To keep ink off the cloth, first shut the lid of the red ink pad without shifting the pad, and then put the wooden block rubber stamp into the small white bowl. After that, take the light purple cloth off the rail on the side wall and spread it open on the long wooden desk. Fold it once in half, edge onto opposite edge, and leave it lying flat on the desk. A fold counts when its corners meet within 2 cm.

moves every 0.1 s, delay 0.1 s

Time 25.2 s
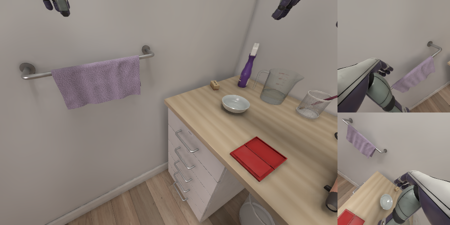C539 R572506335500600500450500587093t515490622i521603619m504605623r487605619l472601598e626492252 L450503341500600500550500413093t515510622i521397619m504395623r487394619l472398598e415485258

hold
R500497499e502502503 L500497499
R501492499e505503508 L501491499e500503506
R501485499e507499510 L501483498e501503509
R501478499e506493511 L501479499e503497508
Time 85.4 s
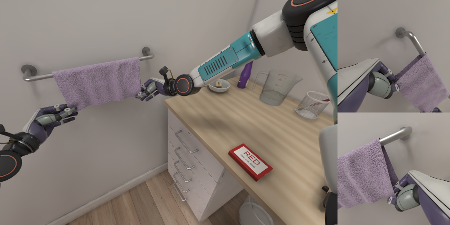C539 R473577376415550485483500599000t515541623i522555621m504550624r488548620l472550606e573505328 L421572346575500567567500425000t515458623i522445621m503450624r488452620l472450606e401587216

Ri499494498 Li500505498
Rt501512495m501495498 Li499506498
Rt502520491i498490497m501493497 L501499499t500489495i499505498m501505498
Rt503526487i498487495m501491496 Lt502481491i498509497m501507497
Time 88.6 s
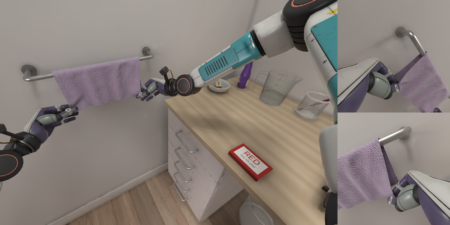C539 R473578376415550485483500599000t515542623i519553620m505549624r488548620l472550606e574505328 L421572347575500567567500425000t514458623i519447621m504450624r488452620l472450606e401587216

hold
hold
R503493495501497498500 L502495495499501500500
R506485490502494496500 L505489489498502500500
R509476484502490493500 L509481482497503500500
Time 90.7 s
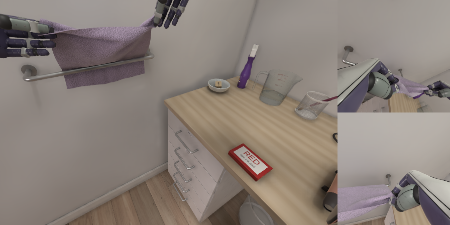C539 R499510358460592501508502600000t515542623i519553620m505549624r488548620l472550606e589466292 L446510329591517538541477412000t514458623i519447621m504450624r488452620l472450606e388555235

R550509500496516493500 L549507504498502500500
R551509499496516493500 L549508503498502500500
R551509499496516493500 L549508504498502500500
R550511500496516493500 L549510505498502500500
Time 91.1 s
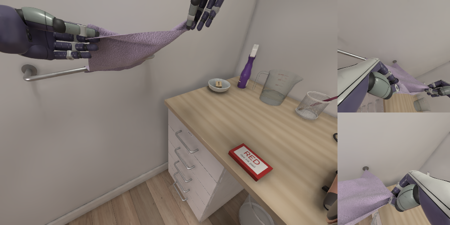C539 R520512358470595506533505594000t515542623i519553620m505549624r488548620l472550606e598471289 L467513331592518534537474411000t514458623i519447620m504450624r488452620l472450606e394555246

R551512501496516493500 L549510505498502500500
R552511500496516492500 L549509504498502500500e523498526
R551510500495516492500 L549509504498502500500
R550510500495516493500 L548509504498502500500
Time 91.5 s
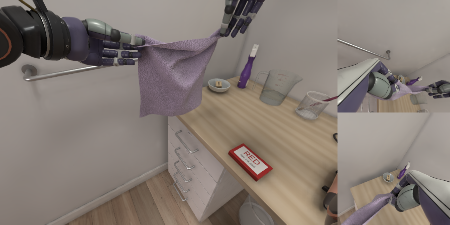C539 R544517358481598506556505583000t515542623i519553620m505549623r488548620l472550606e605474284 L490518333594519530534471411000t514458623i519447620m504450624r488452620l472450606e404556258

R550511500496516493500 L548509504498502500500
R551511500496516493500 L548509504498502501500
R550511499496515493500 L548509503497502500500
R549511496497513494500 L547510499495501499500e532498519
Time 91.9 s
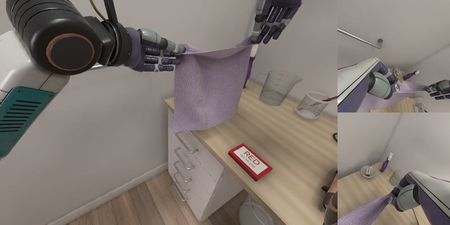C539 R566521358492600503575504566000t515542623i519553620m505549623r488548620l472550606e609477280 L511522334594520526532468411000t514458623i519447620m504450624r488452620l472450606e418556269

R547512493498510495500 L545510495492500498500e526490517
R543512489498506497500 L542510490489500496500e517478516
R540512486498503498500e514509476 L539511487487499495500e511469514
R538512484e513507471 L537511485485499495500e511466513
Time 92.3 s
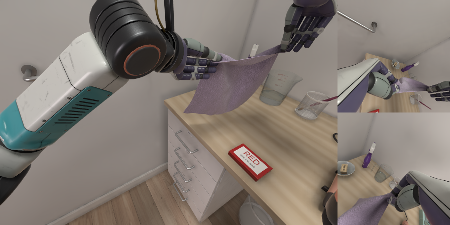C539 R587526355499600501584501554000t515542623i519553620m505549623r488548620l472550606e615481273 L532527332595520523529456415000t514458623i519447620m504450624r488452620l472450606e429551277

R535510483 L535510484485499495500e513466511
R528508487 L527509487488499496500e511472508
R519506491 L518506491491499498500e508480505
R509503495 L508503495495499499500e506490503
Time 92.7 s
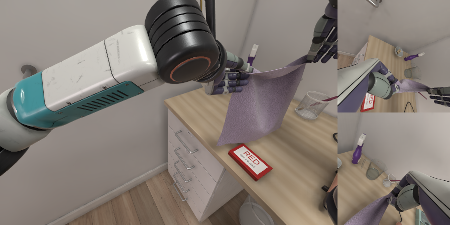C539 R603531348499600500585501553000t515542623i519553620m505549623r488548620l472550606e620485261 L547531326596517521527438427000t514458623i519447620m504450624r488452620l472450606e434538282

Le502496501
hold
hold
hold
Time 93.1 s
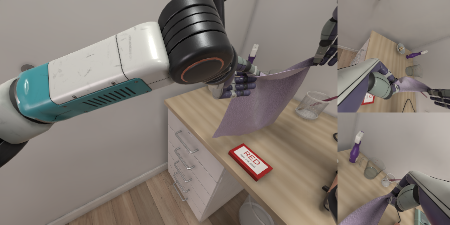C539 R605532347500600500585500553000t515542623i519553620m505549623r488548620l472550606e621485259 L549532325596518521527434430000t514458623i519447620m504450624r488452620l472450606e436535282

hold
R499499500 L499499500
hold
hold
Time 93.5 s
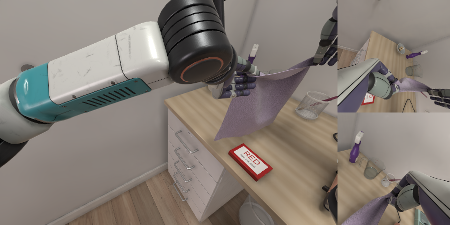C539 R605531347500600500585500553000t515542623i519553620m505549623r488548620l472550606e621485259 L549532325596518521527434430000t514458623i519447620m504450624r488452620l472450606e436535282

hold
hold
hold
hold
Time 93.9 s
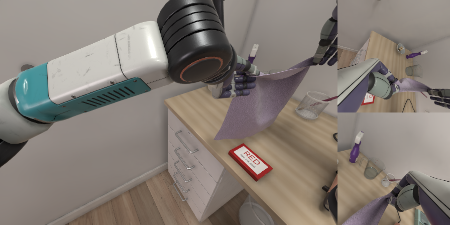C539 R605531347500600500585500553000t515542623i519553620m505549623r488548620l472550606e621485259 L549532325596517521527434430000t514458623i519447620m504450624r488452620l472450606e436535282

hold
hold
hold
R500499499 L500499499
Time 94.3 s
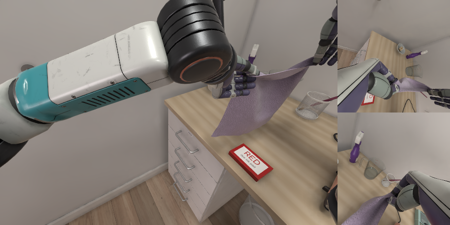C539 R605531347500600499585500553000t515542623i519553620m505549623r488548620l472550606e621485259 L549532325596517521527434430000t514458623i519447620m504450624r488452620l472450606e436535282

hold
R499500501
R499500501 L499500500
L500500499
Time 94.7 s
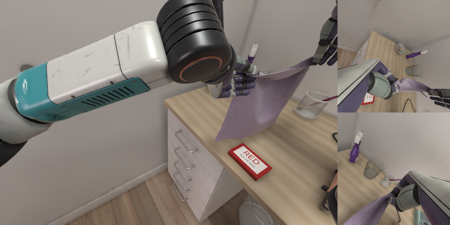C539 R605531347500600500585500553000t515542623i519553620m505549623r488548620l472550606e621485259 L549532325596517521527434430000t514458623i519447620m504450624r488452620l472450606e435535282

hold
hold
hold
L501499499
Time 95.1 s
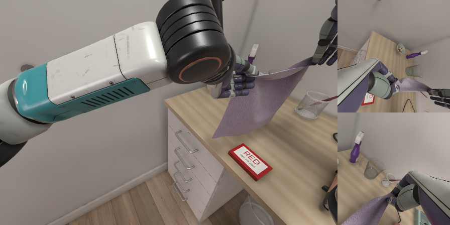C539 R605531347500600500585500553000t515542623i519553620m505549623r488548620l472550606e621485259 L549532325596517521527434430000t514458623i519447620m504450624r488452620l472450606e435535282

hold
hold
hold
hold
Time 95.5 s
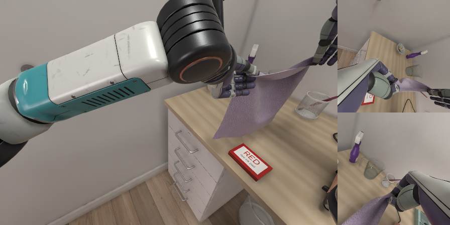C539 R605531347500600500585500553000t515542623i519553620m505549623r488548620l472550606e621485259 L549532325596517521527434430000t514458623i519447620m504450624r488452620l472450606e436535282

hold
hold
hold
hold
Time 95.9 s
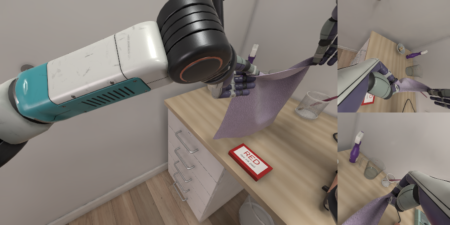C539 R605531347500600500585500553000t515542623i519553620m505549623r488548620l472550606e621485259 L549532325596517521527434430000t514458623i519447620m504450624r488452620l472450606e436535282

hold
hold
hold
R500499500
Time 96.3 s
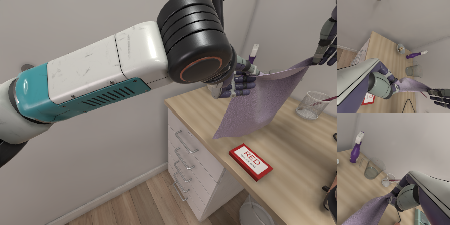C539 R605531347500600500585500553000t515542623i519553620m505549623r488548620l472550606e621485259 L549532325596517521527434430000t514458623i519447620m504450624r488452620l472450606e436535282

R500500500
hold
R501499499
hold
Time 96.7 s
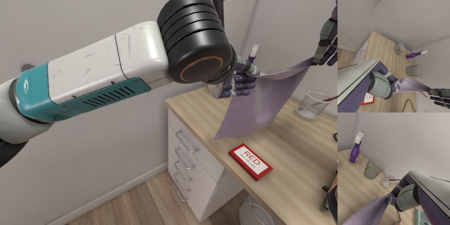C539 R605531347500600499585500553000t515542623i519553620m505549623r488548620l472550606e621485259 L549532325596517520527434430000t514458623i519447620m504450624r488452620l472450606e436535282

hold
R499499500
hold
L499500500
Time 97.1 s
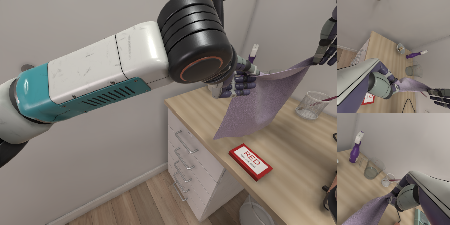C539 R605531347500600500585500553000t515542623i519553620m505549623r488548620l472550606e621485259 L549532325596517521527434430000t514458623i519447620m504450624r488452620l472450606e436535282

hold
hold
hold
hold
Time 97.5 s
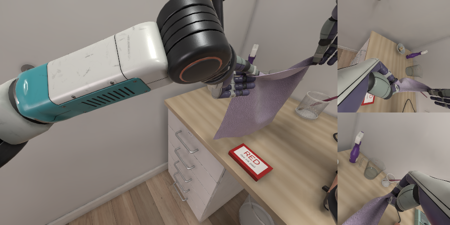C539 R605531347500600500585500553000t515542623i519553620m505549623r488548620l472550606e621485259 L549532325596517521527434430000t514458623i519447620m504450624r488452620l472450606e436535282

hold
R498507504500501500500 L498505504498499499500e496495499
R496514510500502500500 L496513509496497498500e493491498
R493523517500503500500 L493521516494494497500e493491498
R491530521501504500500 L491527521492492496500e494498498
